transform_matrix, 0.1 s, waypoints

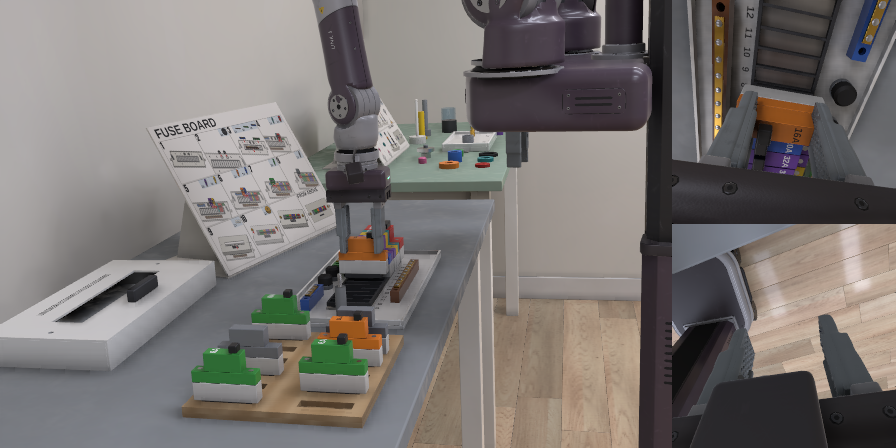R 186 -425 132, 0 0 -100, 0 -100 0, 58. L 329 93 78, 0 0 -100, 99 15 0, 44. Base. Camera -186 1347 427, 40 -89 -22, -92 -39 -6
right matrix: 1.000 -0.003 0.000 0.186 -0.003 -1.000 0.005 -0.425 0.000 -0.005 -1.000 0.132; gripper: 0.058
left matrix: -0.149 0.989 0.000 0.329 0.989 0.149 0.001 0.093 0.001 0.000 -1.000 0.078; gripper: 0.044
base: 0.000 0.000 0.000

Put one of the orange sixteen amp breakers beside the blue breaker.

right matrix: 1.000 -0.011 -0.001 0.186 -0.011 -1.000 0.001 -0.425 -0.001 -0.001 -1.000 0.132; gripper: 0.057
left matrix: -0.140 0.990 0.004 0.328 0.990 0.140 -0.003 0.091 -0.003 0.003 -1.000 0.077; gripper: 0.034
base: 0.000 0.001 -0.001
